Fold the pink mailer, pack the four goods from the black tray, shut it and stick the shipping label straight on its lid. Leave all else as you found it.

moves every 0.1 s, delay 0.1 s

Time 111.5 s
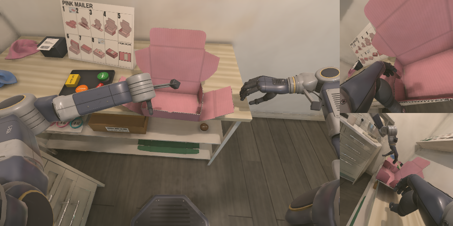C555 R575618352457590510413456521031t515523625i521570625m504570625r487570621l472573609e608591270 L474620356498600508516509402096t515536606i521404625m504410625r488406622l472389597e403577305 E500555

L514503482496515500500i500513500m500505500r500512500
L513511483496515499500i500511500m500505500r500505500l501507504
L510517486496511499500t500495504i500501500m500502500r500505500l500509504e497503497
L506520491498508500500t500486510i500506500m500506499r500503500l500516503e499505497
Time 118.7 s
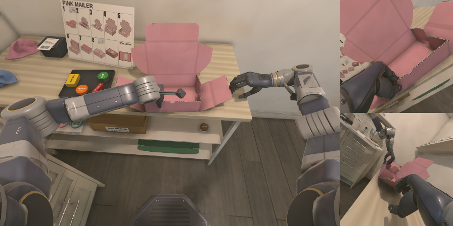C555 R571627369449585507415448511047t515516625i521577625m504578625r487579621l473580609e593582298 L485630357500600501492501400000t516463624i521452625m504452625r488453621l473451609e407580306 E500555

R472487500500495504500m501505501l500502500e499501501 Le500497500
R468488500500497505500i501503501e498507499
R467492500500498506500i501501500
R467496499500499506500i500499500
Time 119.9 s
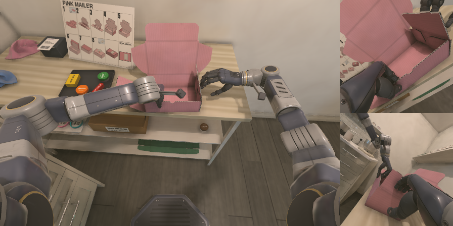C555 R538622369433574505426433506057t515510625i521582625m504583626r487583621l472586609e588594294 L485630357500600501492501400000t516463624i521452625m504452625r488453621l473451609e407579306 E500555

R485514499500500490500
R484512499499500486500
R482509499498500482500
R481508498498500480500
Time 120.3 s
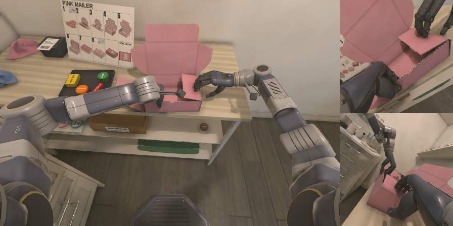C555 R532626370443582505418443506057t515510625i521583625m504582624r487583621l472586609e588595294 L485630357500600501492501400000t516463624i521451625m504452625r488453621l473451609e407579307 E500555

R484508499498500480500
R488510499498500480500
R491511500498500480500e500482513
R495515500498500480500m500497501e498481514
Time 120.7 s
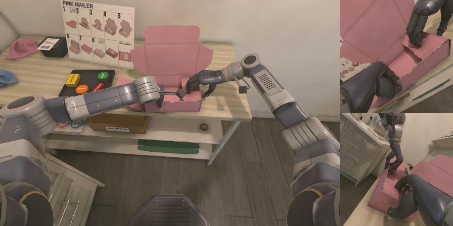C555 R526627369467594503406467507059t515510625i521583625m504585625r487583621l472586609e589590297 L485630358500600501492501400000t516463624i521451625m504452625r488453621l473451609e407579307 E500555

R498515500498500481500m499497501
R500508500499500488500
Rm500498500 Lt503466484
Rm500498500
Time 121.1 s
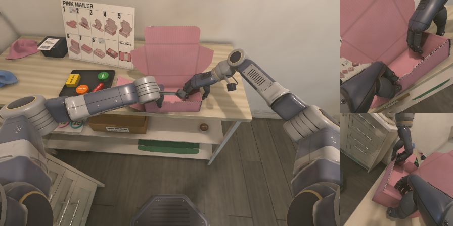C555 R526633369491600501401491507058t515510625i521583625m504583626r487583621l472586609e589584301 L485630357500600501492501400000t516463624i521452625m504452625r488453621l473451609e407579306 E500555

hold
Rt500504500i500496500r500496500l500496500
R503503501500499498500t500505500i500495500m500499499r500495500l500495500
R505506502500499496500i500495500r500495500
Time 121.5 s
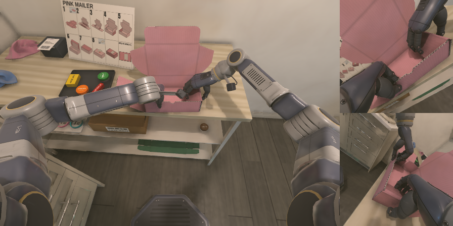C555 R526633369491600501401491507056t515512625i521582625m504583626r487582622l472583609e589584301 L485630357500600501492501400000t516464624i521452625m504452625r488453621l473451609e407579306 E500555

R505507502500499496500t500504500i500501500r500499500l500495500
R504506502500499497500t500504500r500501500l500495500
R504504501t500504500l500495500
R503503500t500504500l500495500
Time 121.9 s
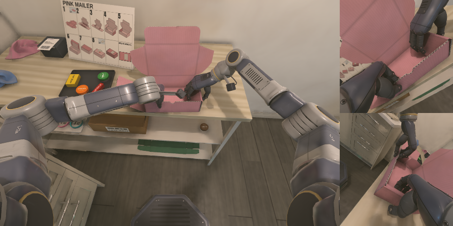C555 R528636370496600501400496505050t515517625i521582625m504583625r487581621l472577609e588583302 L485630357500600501492501400000t516464624i521452625m504452625r488453621l473451609e407579306 E500555

R503503500t500504500l500495500
R502502500t500504500l501500500
R503502500t500504500
R504502500t500504500l500501500
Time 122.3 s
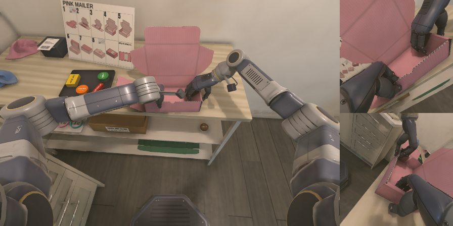C555 R529636370496600501400496505046t515521625i521582625m504583625r487581621l473575609e588584302 L485630357500600501492501400000t516464624i521452625m504452625r488453621l473451609e407579306 E500555

R503502499t500504500
R502502499t500504500
Rt500504500
R501501499t500504500
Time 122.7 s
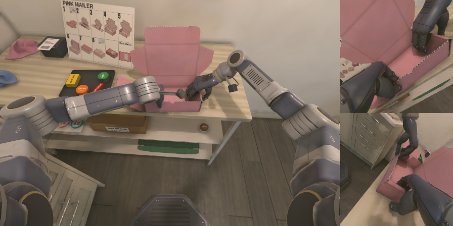C555 R530637370496600501400496505041t515526625i521582625m504583625r487582622l472577609e588584302 L485630357500600501492501400000t516464624i521452625m504452625r488453621l473451609e407579306 E500555

Rt500504500l500499500
Rt500504500
Rt500503500l500499500
Rt500503500
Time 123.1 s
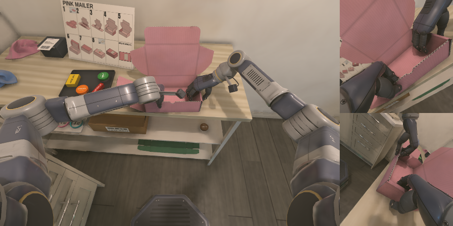C555 R530637370496600501400496505037t515531625i521582625m504583625r487582622l472577609e588584302 L485630357500600501492501400000t516464624i521452625m504452625r488453621l473451609e407579306 E500555

Rt500503500
Rt500503500
Rt500503500
Rt500503500
Rt499503500 Lt502466483i497519490m501508495r501503499
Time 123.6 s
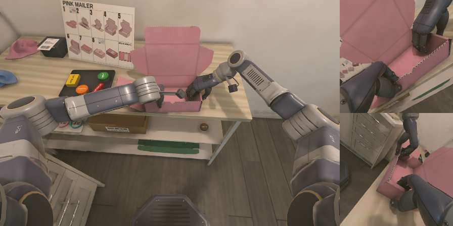C555 R530637370496600501400496505033t516534625i521582625m504583625r487582622l472577609e588584302 L485630357500600501492501400000t516464624i521452625m504452625r488453621l473451609e407579306 E500555

Rt499503500
Rt500503500
Rt500504500
R500502500t500500499i500499500l500502500
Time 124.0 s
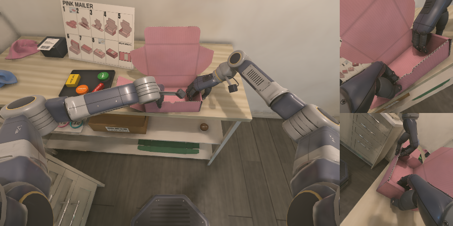C555 R530637370496600501400496505030t515537625i521582625m504583625r487582622l472577609e588584302 L485630357500600501492501400000t515464624i522452625m502453625r488453621l473451609e407579306 E500555

R500504500t501512495i500493500m500496500r500498500 Li497520490m503509495
R500505499t503523489i500486498m500493499r500497500
R500505499t504530484i499482497m500491498r501495500l500499500
Rt504526486m500493498r500495500
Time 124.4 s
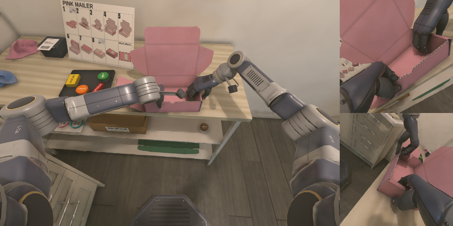C555 R531638370496600501400496505022t515542623i521578625m504580625r487580622l472579609e588585302 L485630357500600501492501400000t515464624i521451625m503452625r488453621l473451609e407579306 E500555

Rt503523489i499487498m501494499r500495499l500498500 Lm501508495
Rt503519491i500489498r500496499l500498500
Ri500489498m500496500r500496499l500498500
Rt504520490l500498500 Lm503509495
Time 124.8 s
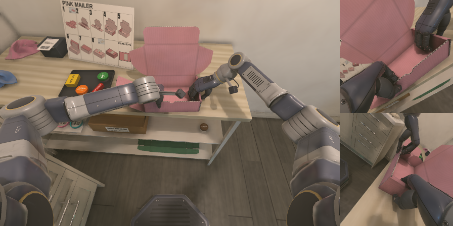C555 R532639370497600501400497506010t515548621i520572625m504574624r487576621l472577609e588585301 L484630357500600501492501400000t515464624i521452625m502452625r488453621l473451609e407579306 E500555

R497500499t504521489i500488497m500495499r500497500l500498500
R499500499l500498500
R501499499 Lm501508496
R502499499t504520490r500496500 Lm500507496
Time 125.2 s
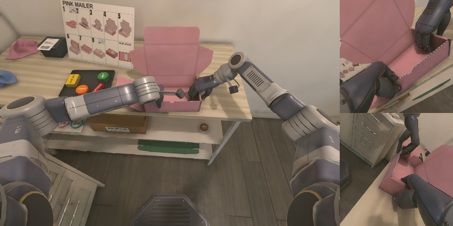C555 R532639370496600501400496506009t515549621i521572625m504574624r487575621l472576609e588585301 L484630357500600501492501400000t515463624i521451625m505452625r488453621l473451609e407579306 E500555

R503499499i500487497l500498500
R504499499m500494499
Ri500486497r501495499 L499504499
hold
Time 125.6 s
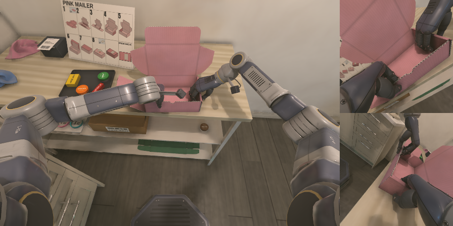C555 R533639370496600500400496505009t516550621i521573625m504575624r487575622l472575609e588585301 L485630357500600501492501400000t515463624i521451625m504452625r488453622l473451609e407579306 E500555

Rt502518491i500485496m500493498
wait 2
R501500500 Lt501482494i499510496m501504498r500502499
R500501499t502519491i499484496m500492498r500495499 Lt501500500i500499500m500501500r500501500
Lt500502500i500499500m500499500r500498500l500498500
L499503499t500502500i500497501m499497500r500497500l500497500
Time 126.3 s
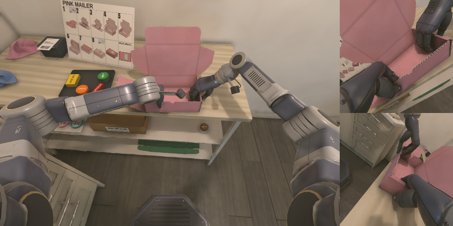C555 R533639370496600501400496505009t515550621i521573625m504574624r488575622l472575609e588585301 L485630357500600501492501400000t516465625i521451625m504451625r488453622l473451609e407579306 E500555

L500498498t499502499i500496500m500495499r500497499l500495500
L500490498t499506500i500488501m500489500r500488500l499488501
R500501499 L501477500501502500500t500514500i501478499m500483501r500482501l499483501
L501470502502505500500t500521500i500471497m500476501r500474501l499478501
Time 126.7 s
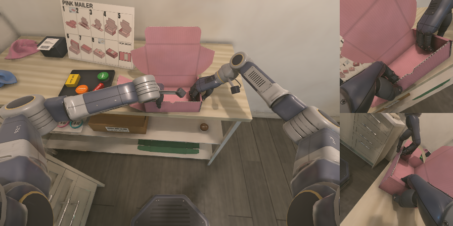C555 R533639370496600500400496505008t515550622i521573625m504574624r488575622l472575609e589585300 L485628357500600500492500400010t515470624i521445627m504444625r488445621l472443610e407579306 E500555

L499476505503510500500i500477499m500482500l499479500
L497485508504514500500t500509500m500486500l501485499
L496492510505516499500i500497501r500493499l501491499e485495492
Rt502518491i500484496m500492498l501498500 L495496510506517499500e485495491
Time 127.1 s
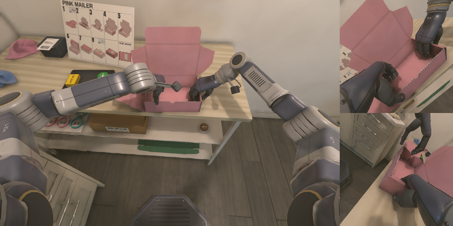C555 R533639370496600500400496505008t515550622i521572625m504574624r488575622l472575609e588585300 L484619360501600506475506403053t515488624i521419625m504422625r488423622l472419610e404575306 E500555

L495498510506517500500
L496498510505517500500
L497498510505517499500
L496497511505517499500
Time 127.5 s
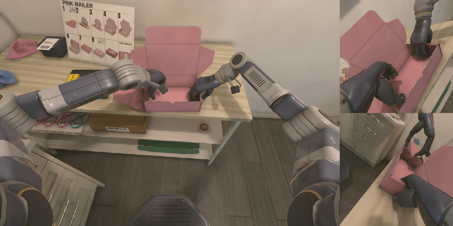C555 R533639370496600500400496505008t515549622i521572625m504574624r488575622l473575609e589585300 L483618365503599513451513414053t515488625i521419625m504419626r488419621l472417610e398573302 E500555

L496497511505517499500
L496497510506517499500e494492497
L497497510506517500500
L496497511506517500500
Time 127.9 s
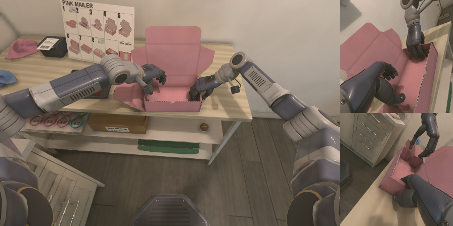C555 R533639370496600500400496505008t515549622i521572625m504574624r488574622l473575609e589585300 L482617370508598520431520431053t515488625i521419625m504419626r488419621l472417610e394570299 E500555

L496498511505517499500
L496498511505517499500
L497497511506518500500
L497497510506518500500
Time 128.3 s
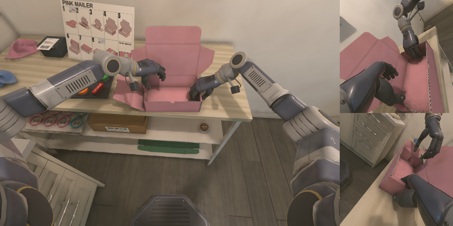C555 R533639370496600500400496505008t515549622i521572625m504574624r488574621l473575609e589585300 L480615376515596524416525452053t515488625i521419625m504419626r488419621l472417610e394571299 E500555

L497498509506517500500
L497498510506517500500e513510507
L497497510505518500500
L497497510505516500500
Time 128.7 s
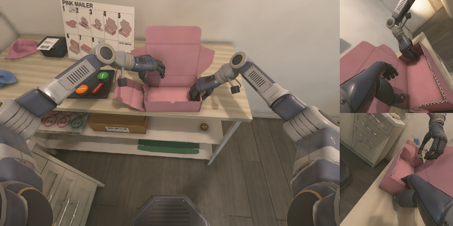C555 R533639370496600500400496505008t515549622i521572625m504574624r488574621l473575609e589585300 L479614381522594527407528478053t515488625i521419625m504419626r488419621l472417610e398577300 E500555

Rt502517492r500495498l499499500 L499499506504510500500
hold
hold
L499499499
hold
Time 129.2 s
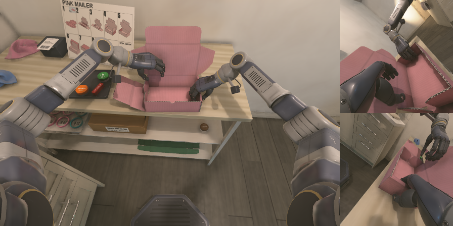C555 R533639369496600500400496505008t515549622i521572625m504573624r488574621l472574609e589585300 L479614383526592528405529491053t515488625i521419625m504419626r488419621l472417610e402579303 E500555

Lt500502500i499496501m500504498r500501500
Lt500510501i498488501m501521488r500515495l501505500
Rt502519491l500498500 Lt500518500i496481500m502534469r501531480l504526493
Lt500521499i495481498m502531460r502539456l507543473
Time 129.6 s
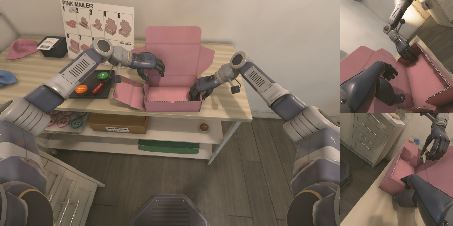C555 R533639369496600500400496505008t515549622i521572625m504573624r488574621l472574609e589585300 L479614383525592528405529491055t515490625i520415626m504426622r488422621l472418610e402579303 E500555

Lt500516497i496487497m502516462r502525452l505536456
Lm501503481r501510466l502518459
Lm500502493l500502478
Lt500501500m500501497r500500496l501500494
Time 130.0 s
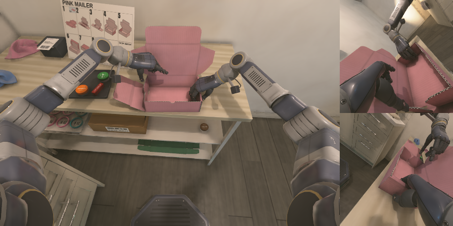C555 R533639369496600500400496505008t515549622i521572625m504573624r488574621l472574609e589585300 L479614383525592528405529491070t515511623i515396624m506456578r490460570l479461569e402579303 E500555

Ll501500498
Lt500497501i500501500l501500497
Rt502513494i500489497m500495498r500497500 L500503499t500484502i500509501
Rt501509496i500492499m500497499r500498500 L499509499t500484501i500512501l500500498
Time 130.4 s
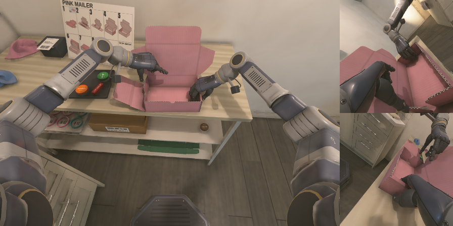C555 R533639369496600500400496505008t515549622i521572625m504573624r488574621l472574609e589585300 L479614383525592528405529491070t515512623i515397625m506457575r490460566l479461562e402579303 E500555

Rt501506497i500494499m500498499l500499500 L499513499t500487498i500508500
Rt501505498i500496499r500498500 L500514499t500491492i500504498
Rt500504499i500496499m500499500r500499500 L500513499500501499500t500493490i500506491
Rt500503499i500497499 L499512499t500497494i500509485
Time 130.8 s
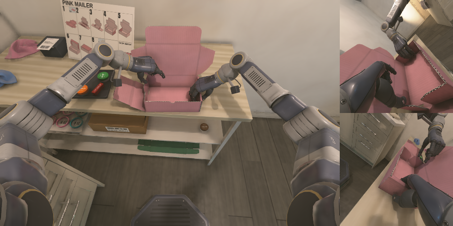C555 R533639369496600500400496505010t515548622i521572625m504574624r487574621l472574609e589585300 L478619383525592528405529491046t515494622i515410626m506457575r490460566l479461560e403582302 E500555

Rt500503499 L499507499t500497493i500504492
L500502499t500497494i500503493
Rt500503499i500498500 Lt500496497i500501501m500500499r500500499
Rt500502499m500499500r501500500 Lt500494498i500505499m500500497r500500497l501500498
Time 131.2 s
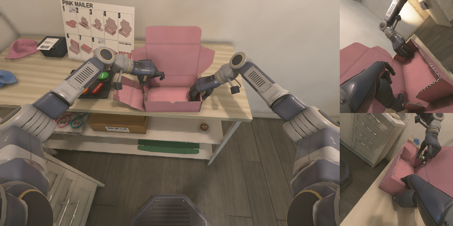C555 R533639369496600500400496505011t515547623i521572625m504574624r487574621l472574609e589585300 L478622383527592528405530492036t515489612i515417615m506457575r490460566l479461560e404584301 E500555

Lt500498499i499500500m500500499r501500500l501500500
Lt500497499i500503499m500500498r500500499l500500499
Rr499500500 Lt500498499m500500497r500500497l500500498
Lr500500497
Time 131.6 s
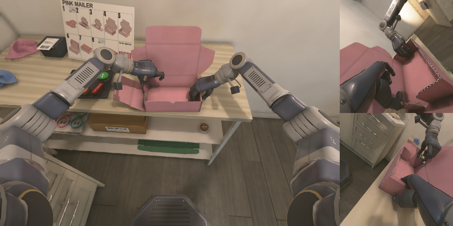C555 R533639369496600501400496505012t515547623i521573625m504574625r488575621l472574609e589585300 L478623383527592528405530492030t515484610i515421613m506457573r490460565l479461559e404584301 E500555

R501500499 Lm500500497r500500497l501499497
L501499499m500500497r500500497l501499498e500495503
Li500501499m500500497l501499498e500495503
Lt500503500i500497500m500500505r500500505l500501504
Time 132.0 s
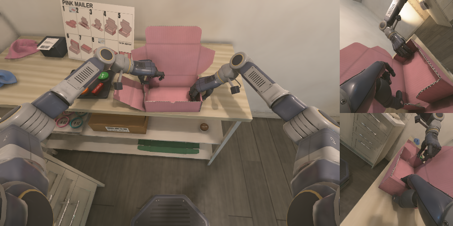C555 R533639369496600500400496505012t515547623i521573625m504574625r487575621l472574609e589585300 L478622383526592528405530492028t515482610i515423613m506457568r490460561l479460555e404583302 E500555

Rt501502500 Lt500501500i500500499m500500504r500500503l500501503
Lt500504500i500497498m500499506r500500504l500500504
Ri500498500l501500500 L500500499r500500502l500500502
L500503499m500500502
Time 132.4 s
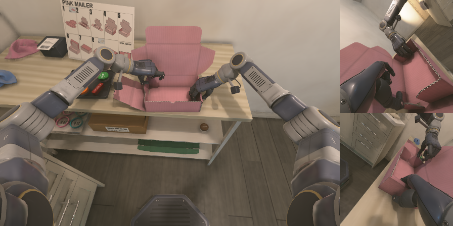C555 R533639369496600501400496505012t515546623i521573625m504574625r487575621l472574609e589585300 L478622383527592528405530492031t515485610i515421611m506456573r490460564l479461559e403582302 E500555

L501506499
Rl500501500 L501506498
Rl499500500 L502504497
L502503496
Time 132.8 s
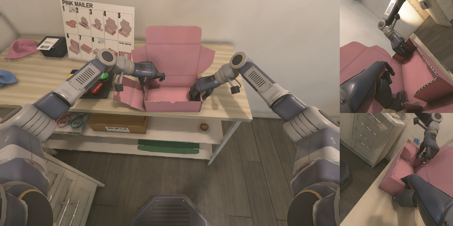C555 R533639369496600500400496505012t515546624i521573625m504574625r487575621l473575609e589585300 L478625383527592528405530492033t515486610i515420611m506457574r490460566l479461560e404584301 E500555

Rt500502499 L502504496
L502504497
L503504498
Lt501501500
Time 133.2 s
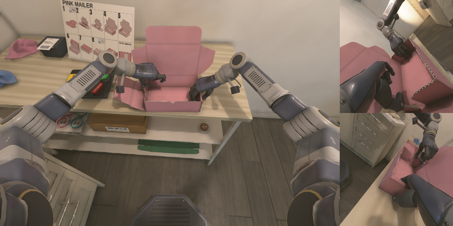C555 R533639370496600501400496505012t515546623i521573625m504574625r487575621l472574609e589585300 L479626382526592528405530491033t515486610i515420611m506457574r490460566l479461560e404584301 E500555

L501504499
hold
Rl500499500
Lt502500500
L500503499
L499502499499500500500t502496497i501504497
L496499499498501501500t502494499i501505499m500500499r500500499l500500499
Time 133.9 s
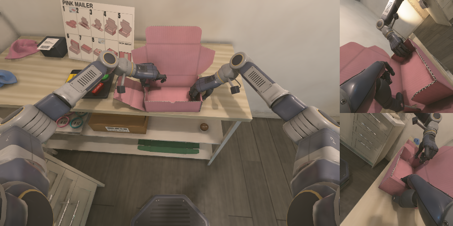C555 R533639370496600501400496505012t515546623i521573625m504574625r487575621l472574609e589585300 L480626382525593528405529491033t514487609i515420611m506457574r490460566l479461560e404584301 E500555

L492496499497502503500t502488498i502512497m500500497r500500497l500500497
L485497501495503507500t501483496i502515495l501500497
L479501502492504511500t501487495i502513493m500500497r500500497
L479505502492504512500t500507500i499492500m500500502r500500502l500500502
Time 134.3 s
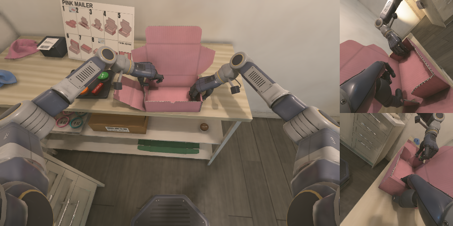C555 R533639369496600500400496505012t515546623i521573625m504574625r487575621l472574609e589585300 L476625382520595523403522493016t517475607i517431607m506457572r491460564l479461558e404581303 E500555

L482509501494503510500l500500502
L490514499496501505500m500500502
L497515498m500500501l500500501
L499509498
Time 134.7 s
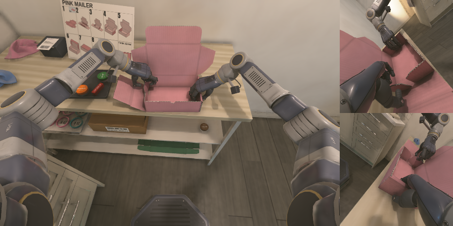C555 R533639369496600500400496505012t515546623i521573625m504574625r487575621l472574609e589585300 L468630383508599513400509495025t517481607i516424607m506457574r491460565l479461559e408576307 E500555

hold
L500501499m500500501
Lm500500501
L500500499t500495500i500505501
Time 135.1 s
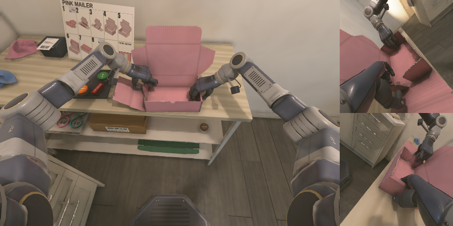C555 R533639369496600501400496505012t515546623i521573625m504574625r487575621l472574609e589585300 L468632382508599513400509495027t517482607i516423607m506457574r491460566l479461560e408578307 E500555

hold
hold
Li501505500
Li501506500
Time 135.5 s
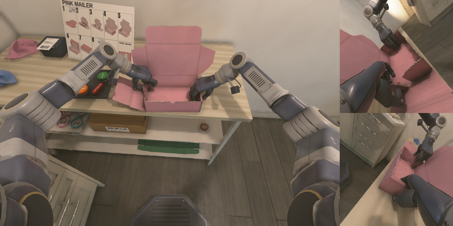C555 R533639369496600500400496505012t515546623i521573625m504574625r487575621l472574609e589585300 L468632382508599512400508495021t517478607i517428608m506456574r491460566l479461560e408578307 E500555

Lt500499500
Lt500504500i501505500
Li501505500
Li501505500
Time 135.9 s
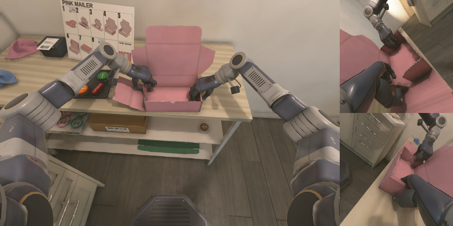C555 R533639369496600500400496505012t515546623i521573625m504574625r487575621l472574609e589585300 L468632382508599513400509495017t517477607i518434608m506457574r491460566l479461560e408578307 E500555

Li500505500
Li500505500
Li500505500
Li501506500
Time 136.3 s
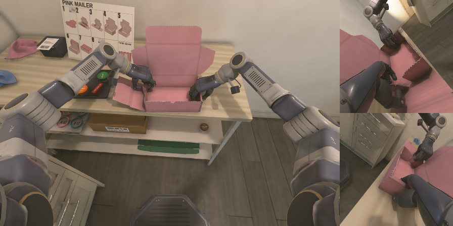C555 R533639369496600500400496505012t515546623i521573625m504574625r487575621l472574609e589585300 L468632382508599513400509495017t517481607i518440608m506457574r491460566l479461560e408578307 E500555

Li501506500
Li501506500
Rl501499500 Lt500497499i500502498
Lt500490498i501507495m500500497r500499498l500499498
